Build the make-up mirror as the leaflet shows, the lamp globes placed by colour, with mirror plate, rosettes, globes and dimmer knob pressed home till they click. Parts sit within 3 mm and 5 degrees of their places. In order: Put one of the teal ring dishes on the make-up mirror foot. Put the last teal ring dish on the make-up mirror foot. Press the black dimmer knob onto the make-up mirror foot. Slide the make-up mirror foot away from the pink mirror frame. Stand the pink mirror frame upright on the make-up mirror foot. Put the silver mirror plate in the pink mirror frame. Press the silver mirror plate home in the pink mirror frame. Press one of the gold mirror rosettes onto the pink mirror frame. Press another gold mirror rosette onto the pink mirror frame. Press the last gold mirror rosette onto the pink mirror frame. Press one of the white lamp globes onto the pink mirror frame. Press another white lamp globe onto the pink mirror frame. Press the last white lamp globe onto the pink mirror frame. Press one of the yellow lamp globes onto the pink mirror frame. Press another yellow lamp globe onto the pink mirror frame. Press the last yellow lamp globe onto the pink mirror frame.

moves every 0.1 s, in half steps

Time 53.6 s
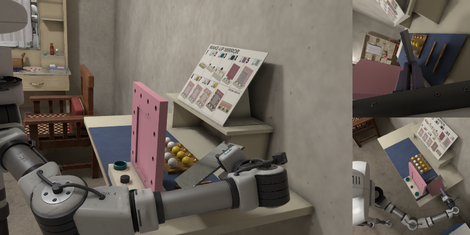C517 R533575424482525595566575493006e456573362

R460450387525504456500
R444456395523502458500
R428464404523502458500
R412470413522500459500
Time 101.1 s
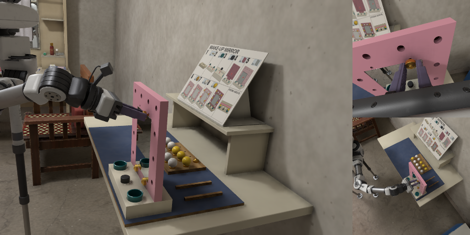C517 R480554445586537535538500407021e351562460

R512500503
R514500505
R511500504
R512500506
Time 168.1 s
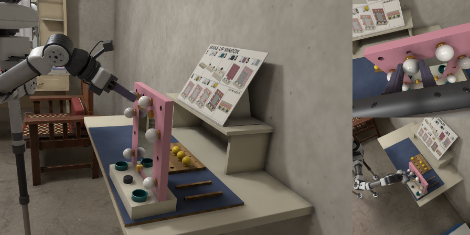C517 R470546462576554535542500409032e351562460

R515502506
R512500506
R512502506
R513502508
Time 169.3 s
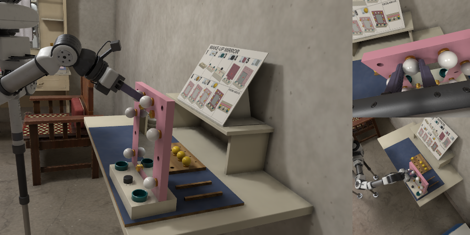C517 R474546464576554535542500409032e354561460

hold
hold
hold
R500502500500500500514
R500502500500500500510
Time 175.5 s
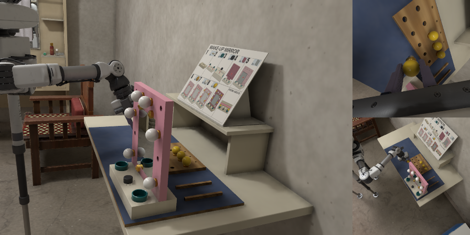C517 R468588517548587494587452501033e369542465

R453482390527514480500
R457486390524512482500
R462488386525512484500
R471490382528514484500
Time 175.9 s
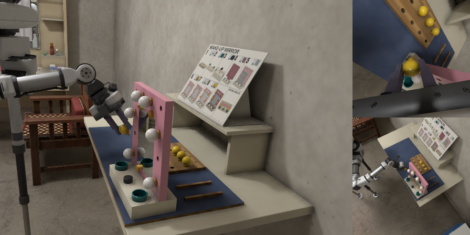C517 R459585493560580505579441482033e340555460

R486492378532518483500
R500494377538520484500
R514494379544522485500
R526494385549524486500
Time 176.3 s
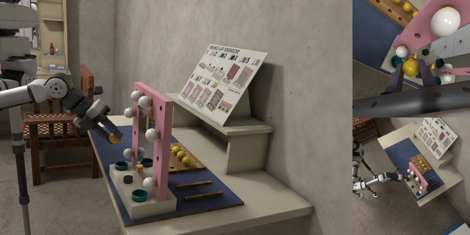C517 R458583468570569516568441455033e330569461

R537494390555526486500
R547494390559526488500
R556496391563524490500
R563496398564522492500
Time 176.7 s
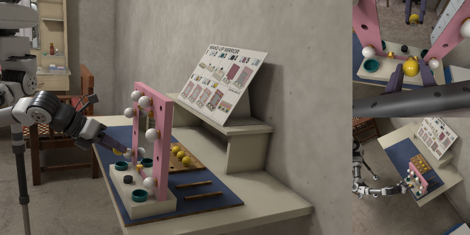C517 R467582444580553529553463423033e341578461

R564498415561518494500
R563498440553514498500
R558498467540510497500
R547498492526506498500
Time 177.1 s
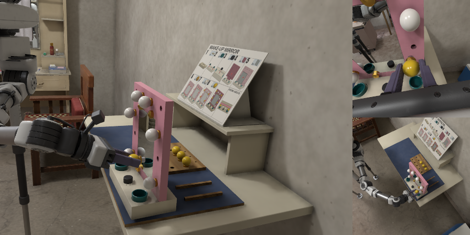C517 R479581430585537539543495410033e361578463

R531500504513504500500
R515500504
R504498502
hold
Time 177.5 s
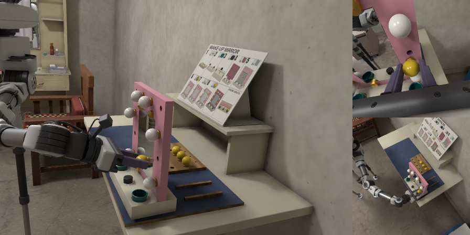C517 R483581430585534539542500409033e365577464

hold
R512500506502496499500
R523500510502494499500
R523500510
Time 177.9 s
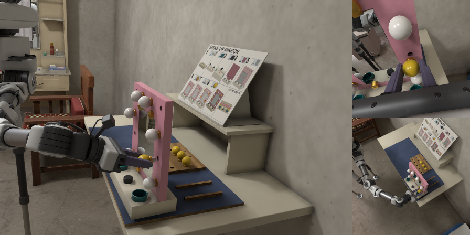C517 R486581431585534541544500410033e368577465

R518498507
R515498506
R516500508
R514502509
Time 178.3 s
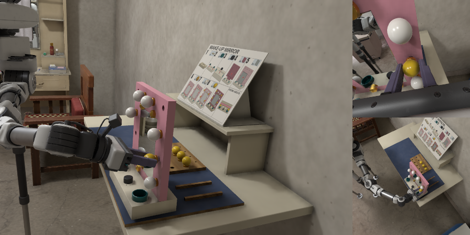C517 R489581433584534542544500410033e371576465

R511502504
R508502504
R508504504
R505504504500500500500
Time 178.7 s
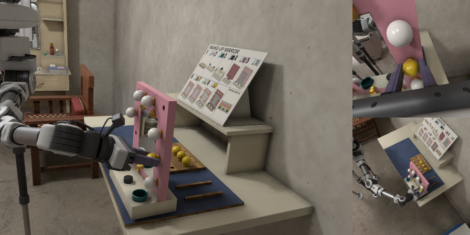C517 R490581433584534542544500410033e372575466

hold
R500504500
R496506498
hold
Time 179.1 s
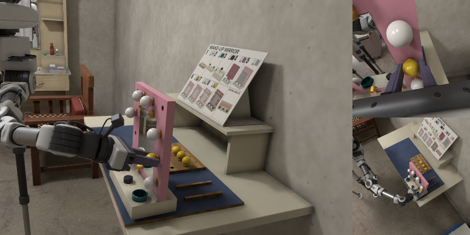C517 R490581433584533542545500410033e372575466

hold
R501504502
hold
R500500500500500500500
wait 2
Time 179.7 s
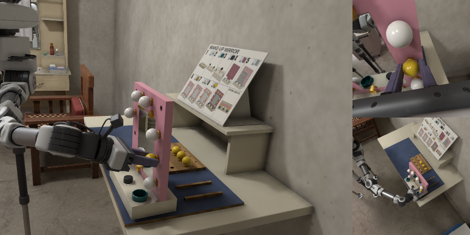C517 R489581433584533542545500411033e371575465

hold
R500500500500500500515
R500500500500500500509
hold
hold
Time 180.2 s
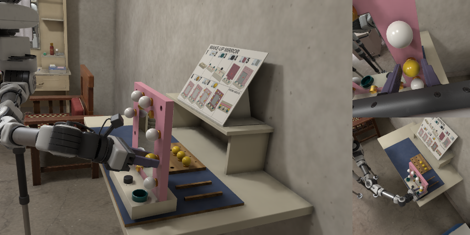C517 R489581433584533543545500411042e372575466

hold
R481504492495502504500
R455506484488502507500
R430506487469502516500
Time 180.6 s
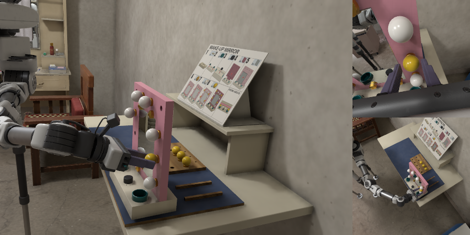C517 R485582431584537540544497410042e367576464

R421508504452502526500
R424508535446500531500
R434508565446496531500
R444508592451488524500
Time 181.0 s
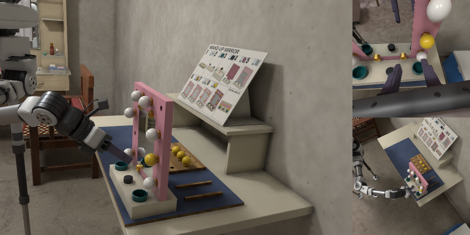C517 R470583438574564521547474416042e346569460

R453506608456484521500
R461504617462480516500
R463502623465478514500
R467500625467476512500
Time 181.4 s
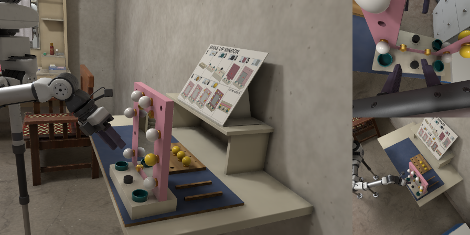C517 R461584462563577508561457433042e335559460

R474496625468474511500
R487500625468470514500
R501508624465468516500
R523516620463466520500
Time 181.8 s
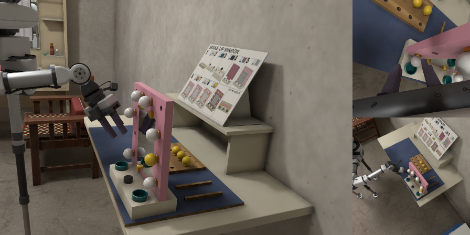C517 R457585488554584500577450459042e340547460

R547520612462466523500
R570522597462464526500
R588522581465464526500
R598524567468466527500
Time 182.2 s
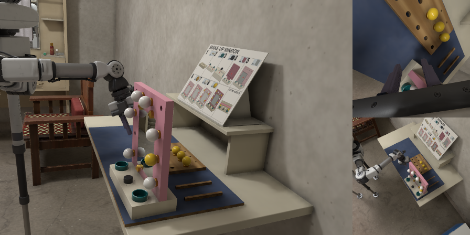C517 R471589509540591488591460493042e371534468

R603528558469466528500
R607532550470466530500
R608534544473468530500
R596538535478470527500
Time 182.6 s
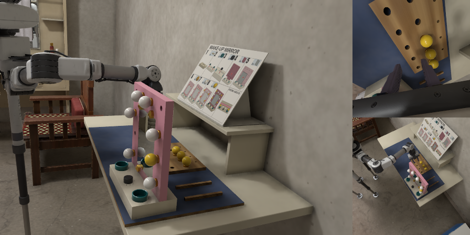C517 R493596519523594476596483523042e403534487

R579538526481474524500
R556536511486482518500
R534532502493488510500
R516522495496494505500
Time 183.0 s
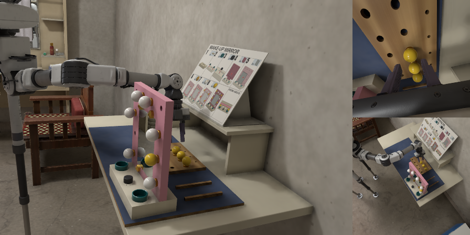C517 R506603523514594469593499538042e417540502

hold
R502502499
hold
hold
hold
